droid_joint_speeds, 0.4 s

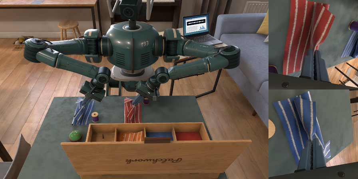R joints 115 39 -119 134 -83 100 -88, 301 -244 61, -4 -54 -84, -6 -84 54, 2. L joints 106 41 -112 136 -91 37 -87, 297 10 58, 0 -59 -81, 0 -81 59, 2. Torso joints 255. Base. Camera 1060 -9 746, -79 1 -62, 2 100 0

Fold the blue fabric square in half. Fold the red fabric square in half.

[-0.21, -0.47, -0.10, -0.21, 0.01, 0.11, 0.27, 1.00, -0.32, 0.38, -0.13, 0.03, -0.10, -0.41, -0.47, 1.00, 0.000, 0.000, 0.000, 0.000]
